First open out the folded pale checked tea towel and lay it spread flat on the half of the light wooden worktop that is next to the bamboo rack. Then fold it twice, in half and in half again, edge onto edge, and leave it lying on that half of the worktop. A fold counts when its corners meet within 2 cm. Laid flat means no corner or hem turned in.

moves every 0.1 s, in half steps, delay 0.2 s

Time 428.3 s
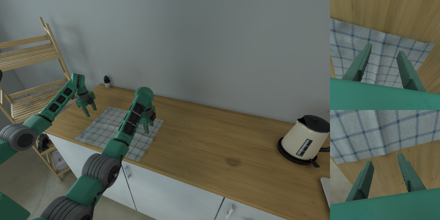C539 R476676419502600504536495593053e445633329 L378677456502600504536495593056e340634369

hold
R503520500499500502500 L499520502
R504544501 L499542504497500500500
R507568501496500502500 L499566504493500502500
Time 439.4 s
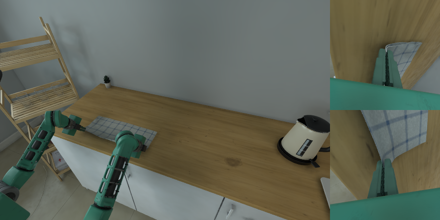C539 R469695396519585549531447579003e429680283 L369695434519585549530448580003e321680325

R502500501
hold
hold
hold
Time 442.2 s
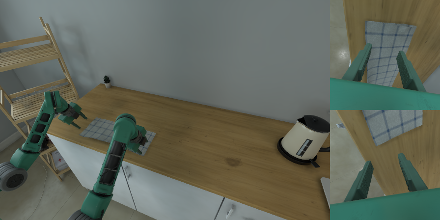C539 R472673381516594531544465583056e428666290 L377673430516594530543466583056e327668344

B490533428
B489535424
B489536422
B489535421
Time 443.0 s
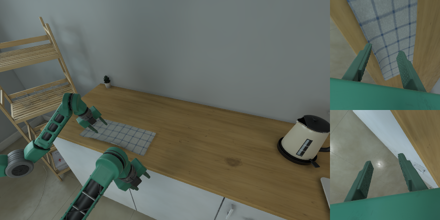C539 R475673332528594521575465556056e396666269 L411674417527594520575466557056e329668361

B492524447
B494519457
B495514467
B497509480
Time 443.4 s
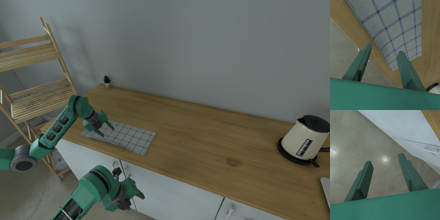C539 R471674314531594517583465544056e383666265 L421674409530594516583466544056e331668367

B498504491
hold
hold
hold
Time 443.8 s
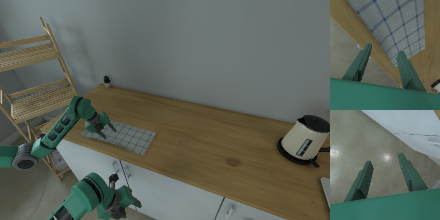C539 R470674310531594515585465540056e380666264 L423674407531594515585466541056e332668368

hold
hold
R488502521500504503500 L501502508500504503500
R477504546502510504503 L502504517501510506503
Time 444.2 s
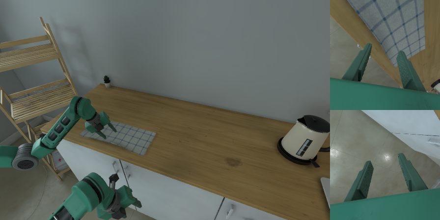C539 R470674310531594515585465540056e380666264 L423674407531594515584466541056e332668368

R466506570505514507500 L505504527501514506500
R456506585505518509504 L505506532501518508504
R450508596504520511500 L504508536503520510500
R449508605507520511505 L506508538503522510504
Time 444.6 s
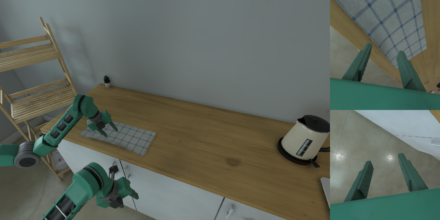C539 R463675323528595515590469531057e379665269 L424675412528595512590470532057e334665371

R447508603507520511500 L505508539503522510500
R445508602506522512500 L506508538501522511500
R448506602506522512500 L506508538501522511500
R449508605507520511503 L506508538503522510504
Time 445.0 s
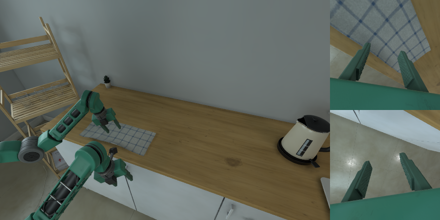C539 R452677345523596514596475515062e379663279 L425677420522597510596477517061e338661376

R446508605507520511500 L506508538503522510500
R445508602507520511500 L503508538503522510500
R447506603507520511500 L505508539503522510500
R447508603507522511503 L506508538503522510503
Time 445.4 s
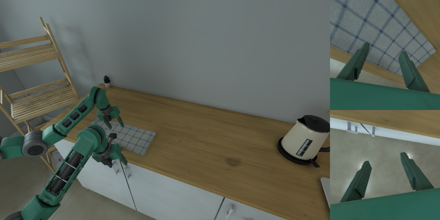C539 R441678368517597515598482499065e379658290 L427678428516598508599484500065e342655380

R448508602507522511500 L506506538503522510500
R448508602507520511500 L506508538501522511500
R450506603507520511500 L506508538501522511500
R450506603507520511503 L506508538503522510503
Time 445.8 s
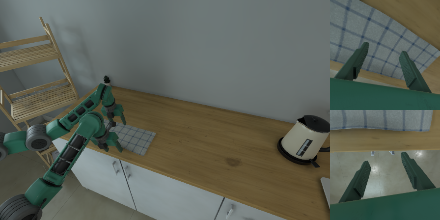C539 R430680390512598517598491483068e377651302 L428680436509599507598492484068e346649385

R455506589508518509500 L506506535502518507500
R463506573507516508500 L505504527501516506500
R475504551503510505500 L504504518501512506500
R484502536503506502500 L503502512502508504500
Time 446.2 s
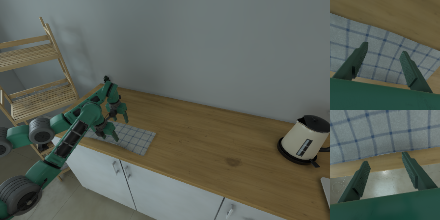C539 R421681407508598519596498471071e376642311 L429681443504600507596498471071e349644388

R492502519 L501502506
hold
R501500498502500501500
hold
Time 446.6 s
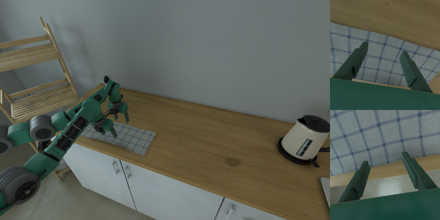C539 R418682414507598520594500467071e375634316 L429682445502600508594500466071e351641390

hold
R504516501 L504504501
R507532501 L507508501
R513548500 L511512499
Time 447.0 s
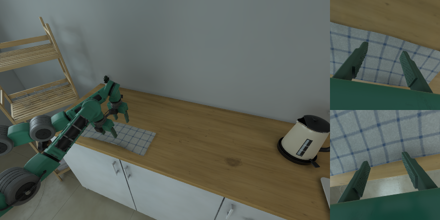C539 R419683414507598521594500467071e376635315 L430682445502600508594500466071e351641390

R514552501 L512514497
R510552500 L510514500
R503540502 L506514499
R502528501 L503508500
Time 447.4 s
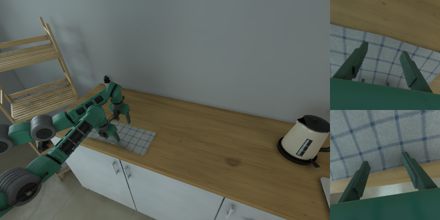C539 R421693414507598520594500467071e377635315 L432685445502600508594500466071e352640390

R500518500 L500506500
hold
hold
R498518496500500500494
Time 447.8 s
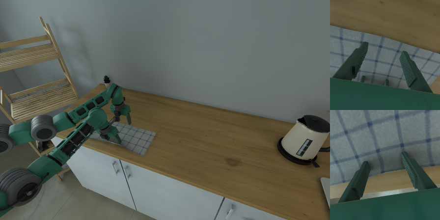C539 R421695414507597521594500467071e377635315 L432686445502600508594500466071e352641390

hold
hold
R498518496497500500500
hold
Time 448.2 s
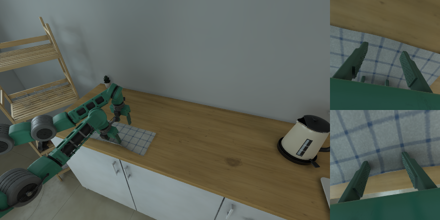C539 R421695414507597522594500467071e377636315 L432686445502600508594500466071e352641390

hold
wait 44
R497516495499500502494
hold
R497518495498500499490
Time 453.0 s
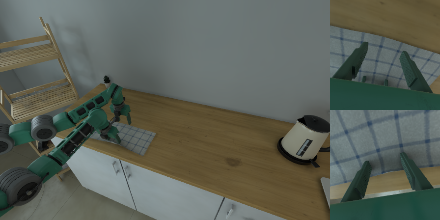C539 R422696415507597521594500467065e377635315 L432686445502600508594500466071e352641390

R497518495498500499490
R497520495499500502490
R499518494499500502490
R499518494497500500490
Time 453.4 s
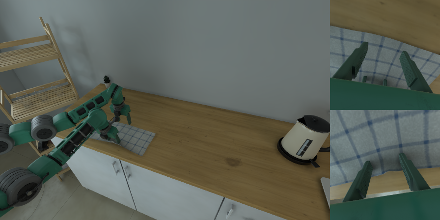C539 R421696415507597521594500467053e377635315 L432686445502600508594500466071e352641390

R497518495497500500490 L498502499
R495516496499500502490
R498516496
R498516496498500499494
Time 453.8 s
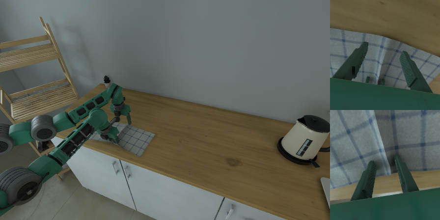C539 R422697415507598521594500467038e377634316 L432686445502600508594500466071e352641390

hold
R497516495499500502492
R497516495499500502500
R498516496499500502490
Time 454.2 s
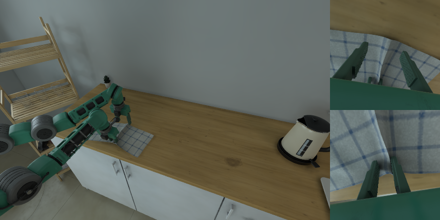C539 R422697415508597521594500467025e377634316 L432686445502600508594500466071e352641390

R495516496
R497516495500500500492
R495516496498500499493
R495516496497500500495
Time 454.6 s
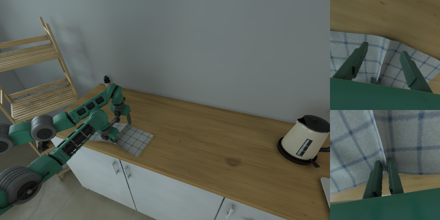C539 R422698415507597521594500466012e377634315 L433686445503600508594500466071e352641390

R495518496
hold
R495520493
hold
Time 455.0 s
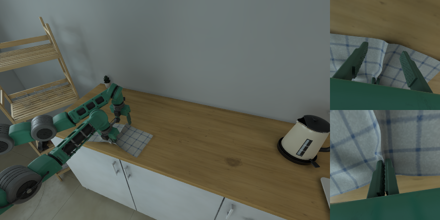C539 R422698415508597521594500466004e377633316 L432686445502600508594500466071e352641390

R495520493499500502490
hold
hold
hold
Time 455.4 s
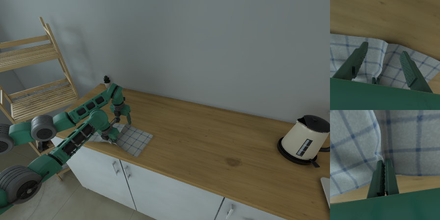C539 R422698415508597521594500466004e377633316 L432686445502600508594500466071e352641390

hold
hold
L497502498
hold
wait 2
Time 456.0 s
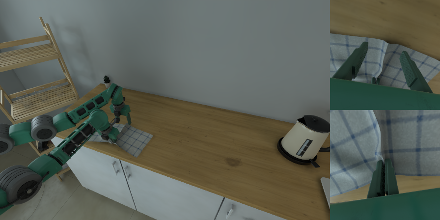C539 R422698415508597521594500466004e377633316 L432686445502600508594500466071e352641390

L500518497500500500494
L502538494500500500493
L501550493
L501546496
L498536499
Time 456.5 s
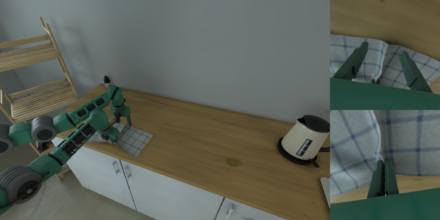C539 R422698415508597521594500466004e377633316 L433690444502600508594500466071e352643389

L498524499
L497518498500500500492
hold
hold
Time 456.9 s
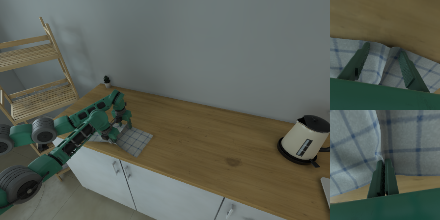C539 R422698415508597521594500466004e377633316 L433696444503600508594500467062e352645389

hold
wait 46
L495516496499500502495
hold
L495518496499500502490
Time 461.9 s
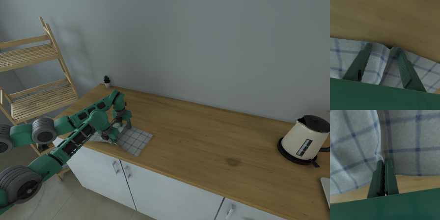C539 R422698415507597521594500466004e377633316 L433696444503600508594500467056e352645389

R495520493
L492516497500500500490
L492518497
L495516496499500502490
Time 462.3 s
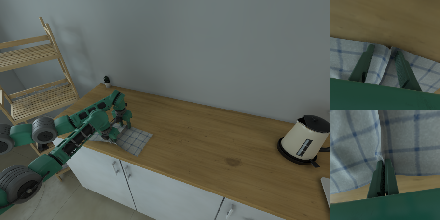C539 R422698415507597521594500466004e377633316 L433697444503600508594500467041e352645389

L495516496499500502500
L495516496500500500492
hold
L495516496499500502491
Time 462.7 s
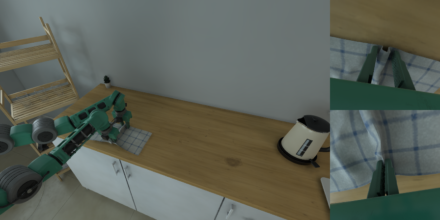C539 R422698415507597521594500466004e377633316 L433698444503600508594500467028e352645389

L495518496
L494516498499500502492
L494516498
L494516498500500500493
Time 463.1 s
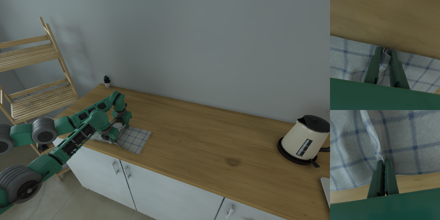C539 R422698415507597521594500466004e377633316 L433698444503600507594500467015e352645389

L494516498502500501493
L494516498500500503495
L494518498
L494520498
